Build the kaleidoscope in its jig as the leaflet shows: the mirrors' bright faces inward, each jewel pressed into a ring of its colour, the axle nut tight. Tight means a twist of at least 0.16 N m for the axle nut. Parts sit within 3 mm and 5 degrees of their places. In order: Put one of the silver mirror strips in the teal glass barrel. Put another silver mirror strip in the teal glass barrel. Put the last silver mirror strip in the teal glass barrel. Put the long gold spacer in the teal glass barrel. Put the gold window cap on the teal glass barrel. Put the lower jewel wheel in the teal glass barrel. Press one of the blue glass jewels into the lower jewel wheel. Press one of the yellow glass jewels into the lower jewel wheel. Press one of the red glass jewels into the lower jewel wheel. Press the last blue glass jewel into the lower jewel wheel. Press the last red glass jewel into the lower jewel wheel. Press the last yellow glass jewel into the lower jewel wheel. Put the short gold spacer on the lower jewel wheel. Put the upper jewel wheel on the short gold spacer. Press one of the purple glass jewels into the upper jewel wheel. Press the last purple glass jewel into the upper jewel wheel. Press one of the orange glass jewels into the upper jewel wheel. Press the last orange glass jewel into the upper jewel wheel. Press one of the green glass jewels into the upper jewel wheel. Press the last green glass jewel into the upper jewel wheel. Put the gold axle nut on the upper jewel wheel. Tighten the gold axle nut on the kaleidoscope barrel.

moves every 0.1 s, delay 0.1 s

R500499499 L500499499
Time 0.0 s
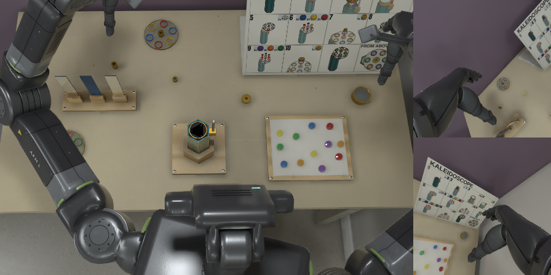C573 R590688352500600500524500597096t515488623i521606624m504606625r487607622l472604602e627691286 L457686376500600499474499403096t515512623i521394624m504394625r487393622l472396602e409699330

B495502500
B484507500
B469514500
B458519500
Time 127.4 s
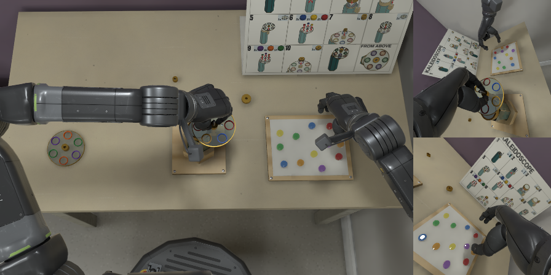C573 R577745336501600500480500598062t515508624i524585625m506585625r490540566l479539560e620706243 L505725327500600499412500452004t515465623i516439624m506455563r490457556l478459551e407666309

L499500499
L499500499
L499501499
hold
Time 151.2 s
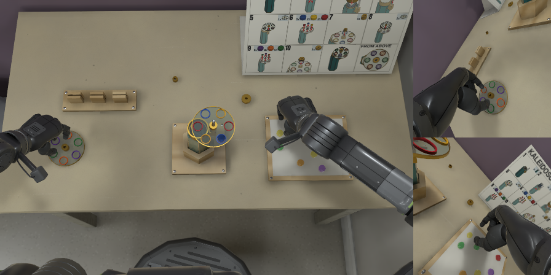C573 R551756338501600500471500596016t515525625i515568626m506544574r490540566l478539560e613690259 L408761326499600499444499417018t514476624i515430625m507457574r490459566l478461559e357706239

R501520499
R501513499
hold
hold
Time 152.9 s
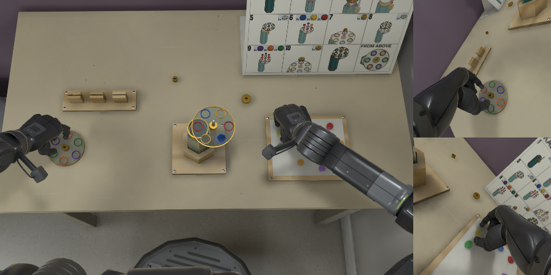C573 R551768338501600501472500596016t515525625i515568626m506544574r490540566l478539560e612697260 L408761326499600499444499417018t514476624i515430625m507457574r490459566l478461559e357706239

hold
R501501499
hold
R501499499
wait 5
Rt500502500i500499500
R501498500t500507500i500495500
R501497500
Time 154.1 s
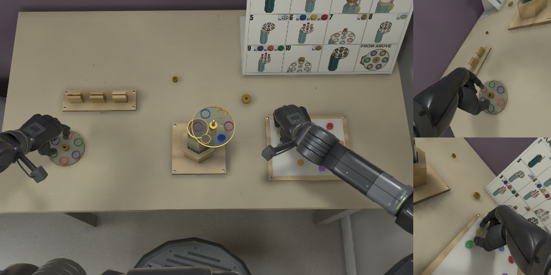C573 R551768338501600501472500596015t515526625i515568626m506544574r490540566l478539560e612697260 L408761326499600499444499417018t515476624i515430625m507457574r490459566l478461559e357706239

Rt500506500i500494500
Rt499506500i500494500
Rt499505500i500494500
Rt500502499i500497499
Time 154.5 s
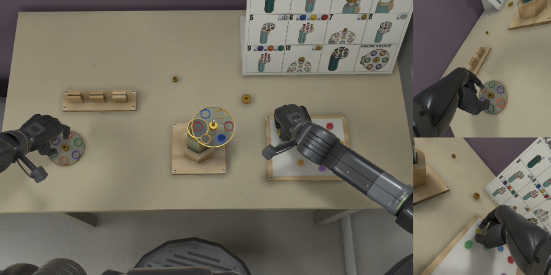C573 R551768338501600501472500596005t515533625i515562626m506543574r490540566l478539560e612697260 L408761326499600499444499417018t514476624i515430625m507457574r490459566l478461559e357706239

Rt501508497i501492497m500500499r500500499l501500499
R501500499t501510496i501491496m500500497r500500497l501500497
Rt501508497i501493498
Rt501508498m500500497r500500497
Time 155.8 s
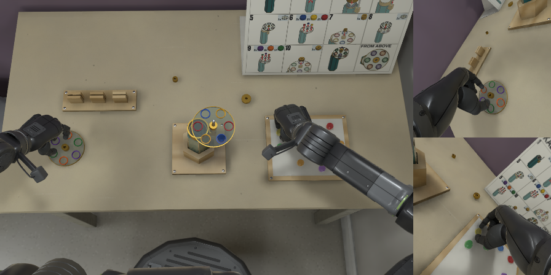C573 R551768338501600501472500596008t515531625i516564625m507544573r491540564l479539558e612697260 L408761326499600499444499417018t514476624i515430625m507457574r490459566l478461559e357706239

hold
Rl500500501
R501501499m500500501r499500501l500500501
R501502500
hold
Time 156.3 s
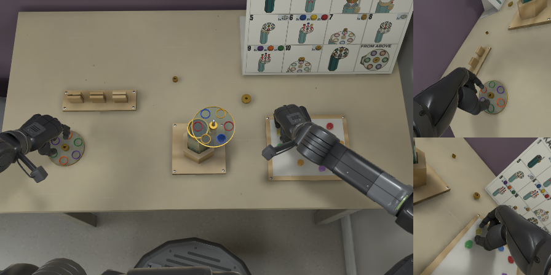C573 R551768338501600501472500596011t515528624i516565625m507544574r490540565l479539559e612697260 L408761326499600499444499417018t515476624i515430625m507457574r490459566l478461559e357706239

hold
Ri499501500
hold
Rt500503500i499498500
Rt500505500i500495500
Rt500505500
R501500499t500505500i501494500
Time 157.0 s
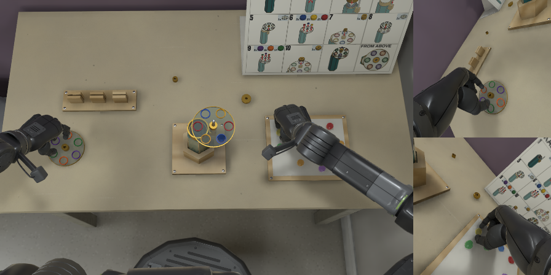C573 R551768338501600501472500596007t515531625i515563626m507544574r490540566l479539559e612697260 L408761326499600499444499417018t514476624i515430625m507457574r490459566l478461559e357706239

Rt500502499i500497499
Rt501507497i502492497m500500499r500500499l500501499
Rt501512496i502487495m500500497r500500497l501500497
Rt501515495i502486495
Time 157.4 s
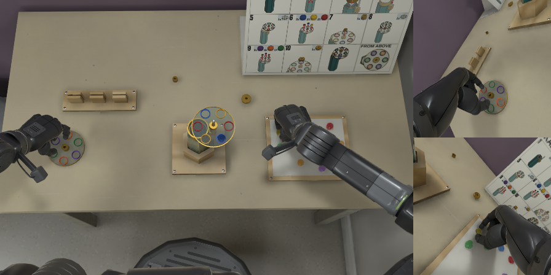C573 R551768338501600501472500596005t515532624i516561625m507544574r490540565l479539559e612697260 L408761326499600499444499417018t514476624i515430625m507457574r490459566l478461559e357706239

Ri502487496m500500497r500500497l501501497
Rm500500497r500500497l501501497
Rt502514496m500500497
R500499499m500500497r500500497l500500498e497495500 Le499490501
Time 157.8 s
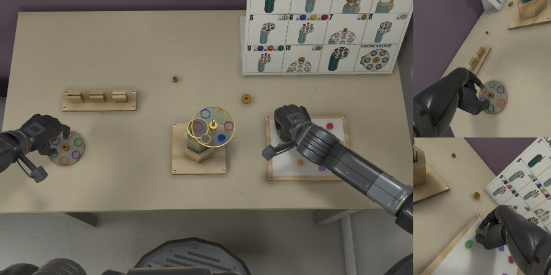C573 R551768338501600501472500596004t515533624i516560625m507544570r490540561l479540555e612697260 L408761326499600499444499417018t514476624i515430625m507457574r490459566l478461559e357706239

R500495499
R500491500m500500497r500501497l500500498
R501489499
R500480500
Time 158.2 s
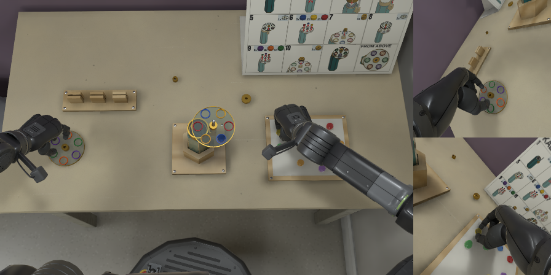C573 R551766338501600501472500596004t515533624i516560625m507544567r490540558l479540553e611695260 L408761325499600499444499417018t514476624i515430625m507457574r490459566l478461559e357704240

R498473499500498500500m500500497r500501499l500501499
R496467499500495500500
R494464499500493501500
R493464499499493501500m500501499r500501499l500501499
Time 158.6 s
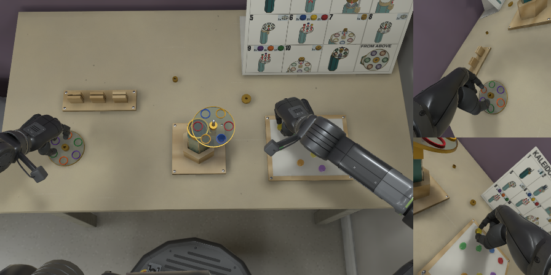C573 R549755338501600501467499594004t515533624i516560625m507544564r490541557l478541552e612690259 L408761326499600499444499417018t514476624i515430625m507457574r490459566l478461559e357704240

R490466499499492500500
R488467499500492500500
R486468499500491500500r499501499
R484468498500491500500
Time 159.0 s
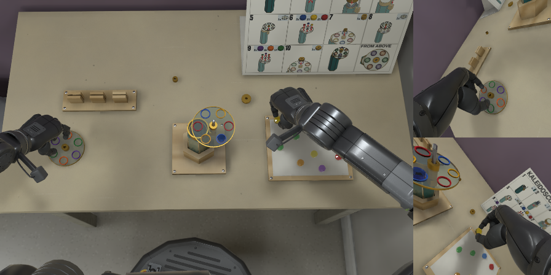C573 R545741337501600501457500590004t515533624i516560625m507545563r490542556l478542551e611684259 L408761326499600499444499417018t515476624i515430625m507457574r490459566l478461559e357704240

R482469498500490500500
R480471498500490500500e491485507
R480471498500490500500 Le500500500
R479470498500491501500
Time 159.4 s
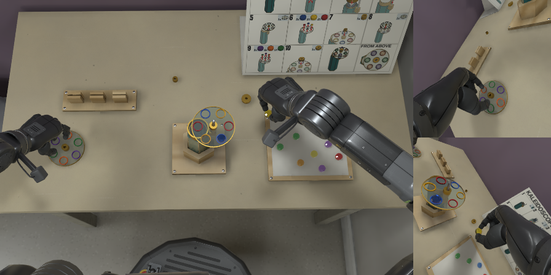C573 R537728337501600501444500583004t515533624i516560625m507545563r489543556l478542551e608679261 L408760326499600499444499417018t514476624i515430625m507457574r490459566l478461559e357703240

R479477497499491500500
R476477498500491500500
R473487498500492500500e485491513
R470493498500493501500
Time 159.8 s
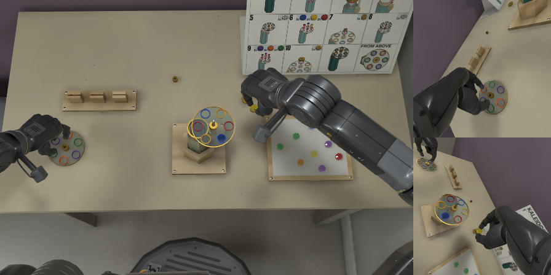C573 R527719335501600501434500575004t515533624i516560625m507545563r489543556l478542551e604675266 L408761326499600499444499417018t515476624i515430625m507457574r490459566l478461559e357704240

R468498498500493501500
R468503498500494500500
R476508499500496500500
R484512499500497500500
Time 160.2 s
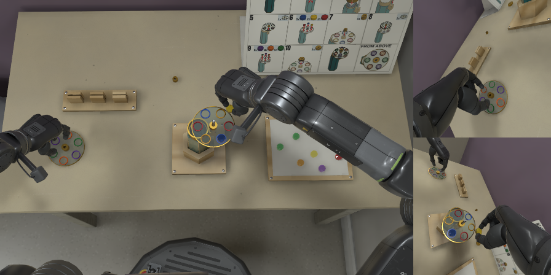C573 R512720335501600500427501568004t515534624i516560625m507545563r489543556l478542551e595674273 L408761326499600499444499417018t514476624i515430625m507457574r490459566l478461559e357703240

R494513499
R499511498
R501506499
R501502499
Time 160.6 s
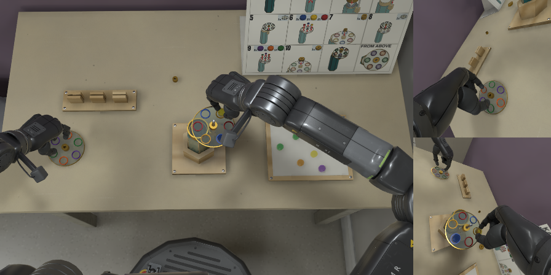C573 R511724334501600500426501567004t515534624i516560625m507545563r489543556l478542551e594676274 L408761326499600499444499417018t514476624i515430625m507457574r490459566l478461559e357703240

Rt503513496
hold
hold
R501500500
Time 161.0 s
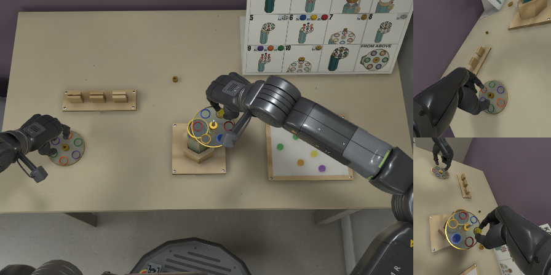C573 R511725334501600500426501567004t516533624i516560625m507545563r489543556l478542551e594676274 L408761326499600499444499417018t514476624i515430625m507457574r490459566l478461559e357703240

R500500500
R499501500
R499501500
R500501500
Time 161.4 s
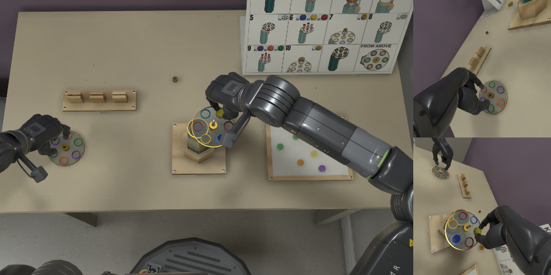C573 R510725335501600500426501567004t517533624i516560625m507545563r489543556l478542551e594676275 L408761326499600499444499417018t514476624i515430625m507457574r490459566l478461559e357703240

hold
R501500499
R501501499
hold
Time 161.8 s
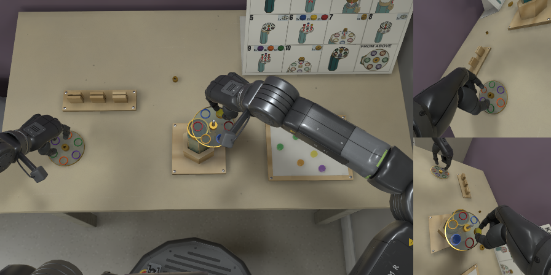C573 R510726335501600500426501567004t517533624i516560625m507545563r489543556l478542551e594676275 L408761326499600499444499417018t514476624i515430625m507457574r490459566l478461559e357703240

hold
R500500499
R500501499
hold
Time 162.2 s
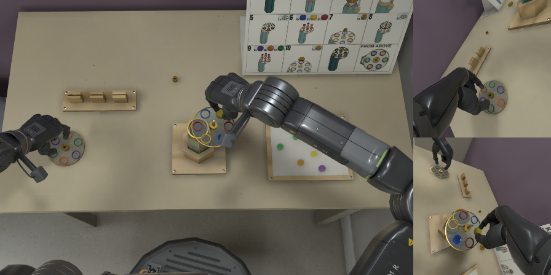C573 R510726335501600500426500567004t516533624i516560625m507545563r489543556l478542551e594677275 L408761326499600499444499417018t514476624i515430625m507457574r490459566l478461559e357703240

R501499499
hold
hold
hold
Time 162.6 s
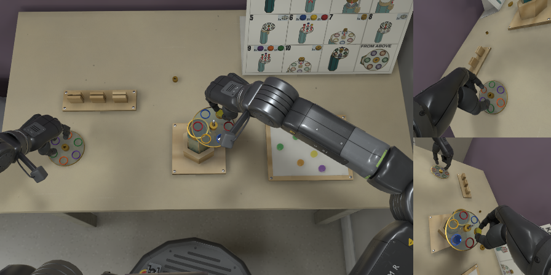C573 R510726335501600500426501567004t516533624i516560625m507545563r489543556l478542551e594677275 L408761326499600499444499417018t514476624i515430625m507457574r490459566l478461559e357703240

hold
Rt501513496
hold
R501500500
R500501500
R500501499
R501501499
R501502499
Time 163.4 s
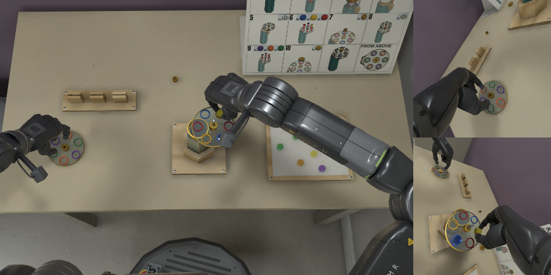C573 R510726335501600500426500567004t516533624i516560625m507545563r489543556l478542551e594677275 L408761326499600499444499417018t514476624i515430625m507457574r490459566l478461559e357703240

hold
hold
hold
R501502499
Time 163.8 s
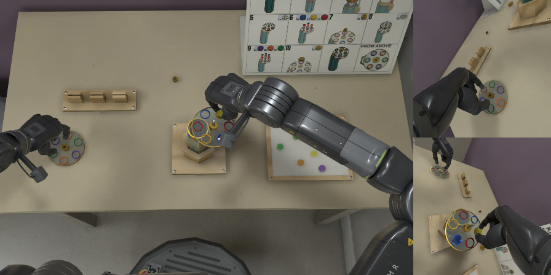C573 R510727335501600500426500567004t516533624i516560625m507545563r489543556l478542551e594677275 L408761325499600499444499417018t514476624i515430625m507457574r490459566l478461559e357703240

hold
hold
hold
R501502499
R501504499
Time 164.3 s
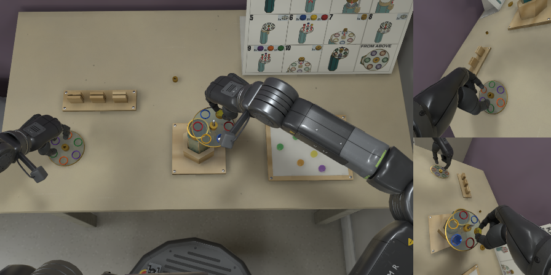C573 R510727335501600500426500567004t516533624i516560625m507545563r489543556l478542551e594677275 L408761325499600499444499417018t515476624i515430625m507457574r490459566l478461559e357703240

hold
R500504498
R500505498
hold
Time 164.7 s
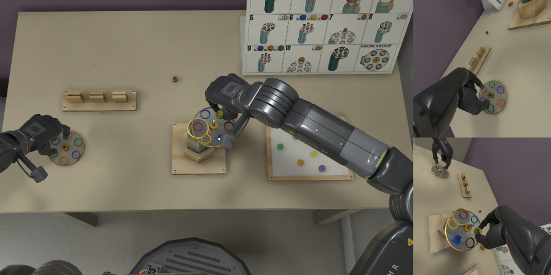C573 R510727335501600501426500567004t516533624i516560625m507545563r489543556l478542551e594677275 L408761325499600499444499417018t514476624i515430625m507457574r490459566l478461559e357703240

R501506499
hold
hold
hold
hold
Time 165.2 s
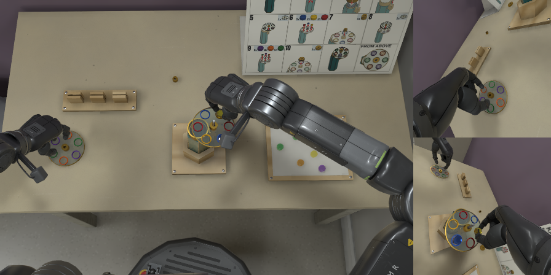C573 R510727335501600501426500567004t515533624i516560625m507545563r489543556l478542551e594678275 L408761325499600499444499417018t515476624i515430625m507457574r490459566l478461559e357703240

hold
R501502499500500500500t501507498i501493498
R501504499t499500500i500499500
R500504499t500499500i500501500
R501503499t500498500i500502500
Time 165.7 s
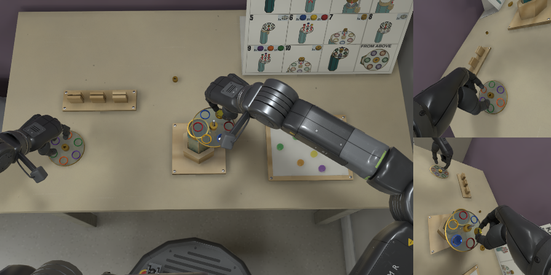C573 R510727335500600501426499568006t515532624i516561625m507545563r489543556l478542551e594678275 L408761325499600499444499417018t515476624i515430625m507457574r490459566l478461559e357703240

R501499498t501498500i500503500
R501495499t501497500i500503500
R501492499
R501490499
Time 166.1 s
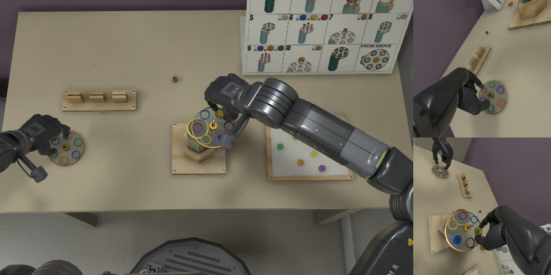C573 R510726335501600501426500567009t515530624i516564625m507545563r489543556l478542551e594677275 L408761326499600499444499417018t515476624i515430625m507457574r490459566l478461559e357703240

R501492499t500499500m500499505r500498503l500499501
Ri499501500m500498507r500498506l501498505
Rm499498507r500499505l500498504
Rm500498504r500500503l501498504
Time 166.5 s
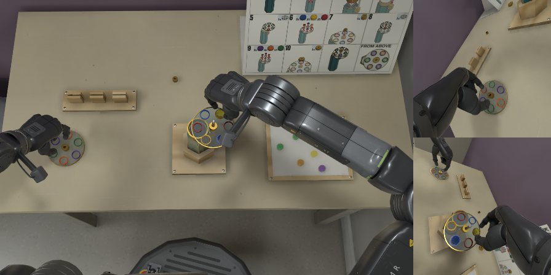C573 R510724335501600501426500567010t516529624i515565625m507543568r490541560l478540554e594676275 L408761326499600499444499417018t514476624i515430625m507457574r490459566l478461559e357703240

Rt500502500i500498500m499501505r500500505l501499505
R499499499t499504500i500495500m500501504
R498499499
R499498500t500503500i501495500
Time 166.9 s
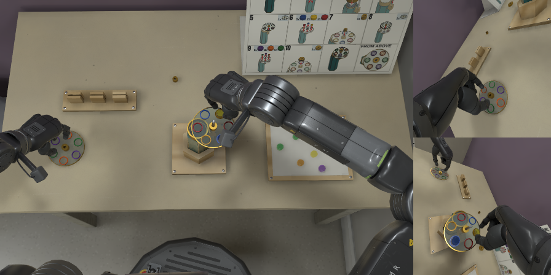C573 R509724335501600501426500567007t515531624i515563625m506543574r490541565l479539559e594676275 L408761326499600499444499417018t515476624i515430625m507457574r490459566l478461559e357703240

Rt500503500i501495500
Rt500503500i500495500
Rt500503500i500495500
Rt500503500i500495500
